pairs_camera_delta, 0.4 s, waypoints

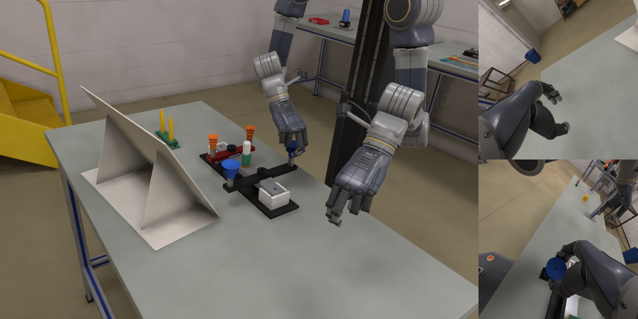R 149 -33 1105, 1 81 58, 49 50 -71, 32, tips 15 22 124, 24 71 125, 7 68 124, -10 43 55, -22 42 50. L 211 105 784, -5 87 50, 68 -34 65, 47, tips 15 -16 124, 23 -78 125, 7 -78 125, -10 -40 66, -22 -39 60. Base. Camera 635, 5 -87 -50

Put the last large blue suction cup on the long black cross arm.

R: position x=-1 y=+5 z=+2 rotation rx=+0.1 ry=+0.0 rz=+0.0 grip=-15 thumb thumb_x=+3 thumb_y=+21 thumb_z=-5 index index_x=-2 index_y=-13 index_z=-3 middle middle_x=+0 middle_y=-8 middle_z=-3 ring ring_x=+0 ring_y=+0 ring_z=+0 little little_x=+1 little_y=+0 little_z=+0 | L: position x=+0 y=+0 z=+0 rotation rx=-0.1 ry=+0.0 rz=+0.0 grip=+1 thumb thumb_x=+0 thumb_y=+1 thumb_z=+0 ring ring_x=+0 ring_y=+0 ring_z=+0 little little_x=+0 little_y=+0 little_z=+0 | base forward=+0 left=+0 turn_left=+0.0
